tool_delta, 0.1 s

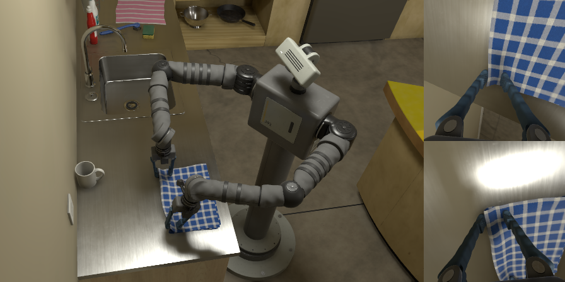R -82 1544 1163, 0 100 1, 98 -1 21, 43. L -23 1534 900, -33 94 -7, 92 34 19, 30. Camera 1567, 6 75 66, 100 -8 0

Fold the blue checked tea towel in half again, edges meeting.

R500481498500500500500 L501487503500500500500
